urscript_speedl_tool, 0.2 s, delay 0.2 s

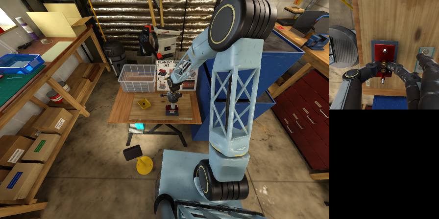R 68 769 576, 0 100 -1, 2 1 100, 11, tips 0 -19 175, 30 94 176, 0 16 177, -30 95 177. Camera 871, 0 82 57, 100 0 0

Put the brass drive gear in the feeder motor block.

speedl(in_tool([0.000, 0.000, 0.000, 0.00, 0.00, 0.00]), a=5)
rq_move(235)
set_thumb([0.000, -0.048, 0.015])
set_index([0.000, 0.000, 0.000])
set_middle([0.000, 0.071, 0.028])
set_ring([0.000, 0.000, 0.000])
